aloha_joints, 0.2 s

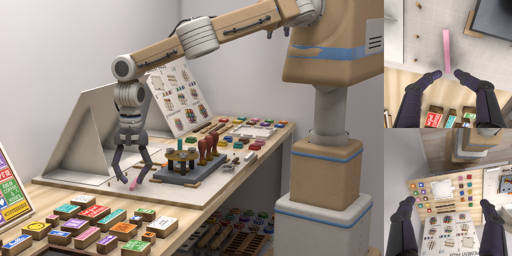R joints 132 30 -93 124 -84 40 96, 287 -195 401, 0 0 -100, 0 100 0, 126, tips 0 -74 146, 0 74 147. L joints 61 61 -82 52 -67 0 108, 342 582 49, 0 -1 -100, -89 -46 1, 23, tips 0 20 146, 0 -19 146. Torso joints 600. Base. Camera -598 1701 540, 54 -81 -23, -83 -56 1
[1.057, 1.071, -1.438, 0.916, -1.165, 0.007, 1.880, 0.18, 0.000, 0.020, 0.146, 0.000, -0.019, 0.146, 2.306, 0.520, -1.625, 2.165, -1.461, 0.696, 1.669, 1.00, 0.000, -0.074, 0.146, 0.000, 0.074, 0.147, 0.600, 0.000, 0.000, 0.000]

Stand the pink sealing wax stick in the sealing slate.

[1.031, 1.046, -1.441, 0.880, -1.132, 0.015, 1.873, 0.19, 0.000, 0.020, 0.146, 0.000, -0.020, 0.146, 2.306, 0.520, -1.625, 2.165, -1.461, 0.696, 1.669, 1.00, 0.000, -0.074, 0.146, 0.000, 0.074, 0.147, 0.600, 0.000, 0.000, 0.000]
